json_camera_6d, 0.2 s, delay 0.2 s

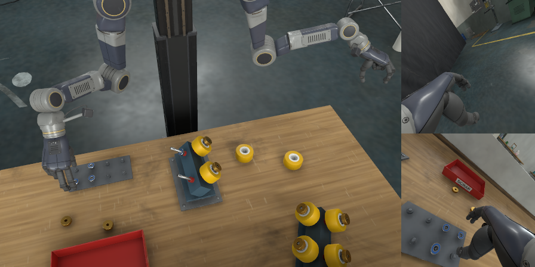R -390 125 962, 0 65 76, 17 75 -64, 69, tips 15 6 124, 23 91 125, 6 89 125, -10 40 66, -21 39 59. L 667 -208 1213, 21 73 65, -94 -5 35, 62, tips 15 -8 124, 24 -85 125, 6 -85 125, -10 -40 67, -21 -39 59. Base. Camera 870, 0 -65 -76
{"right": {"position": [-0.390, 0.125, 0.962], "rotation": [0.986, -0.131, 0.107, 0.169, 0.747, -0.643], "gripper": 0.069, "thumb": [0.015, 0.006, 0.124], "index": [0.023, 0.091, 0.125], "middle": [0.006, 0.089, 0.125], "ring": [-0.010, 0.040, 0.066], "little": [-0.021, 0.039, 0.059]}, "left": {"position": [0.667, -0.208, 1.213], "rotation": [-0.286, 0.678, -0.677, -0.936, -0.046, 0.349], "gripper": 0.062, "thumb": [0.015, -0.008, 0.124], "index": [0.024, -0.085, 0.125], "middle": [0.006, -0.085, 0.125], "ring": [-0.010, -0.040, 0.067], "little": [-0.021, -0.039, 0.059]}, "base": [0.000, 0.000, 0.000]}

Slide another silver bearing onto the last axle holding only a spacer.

{"right": {"position": [-0.392, 0.136, 0.975], "rotation": [0.986, -0.131, 0.107, 0.169, 0.747, -0.643], "gripper": 0.041, "thumb": [0.015, 0.019, 0.124], "index": [0.023, 0.077, 0.125], "middle": [0.006, 0.076, 0.125], "ring": [-0.010, 0.040, 0.066], "little": [-0.021, 0.039, 0.060]}, "left": {"position": [0.667, -0.208, 1.213], "rotation": [-0.286, 0.677, -0.678, -0.936, -0.046, 0.349], "gripper": 0.062, "thumb": [0.015, -0.009, 0.124], "index": [0.024, -0.084, 0.125], "middle": [0.006, -0.085, 0.125], "ring": [-0.010, -0.040, 0.066], "little": [-0.021, -0.039, 0.059]}, "base": [0.000, 0.000, 0.000]}
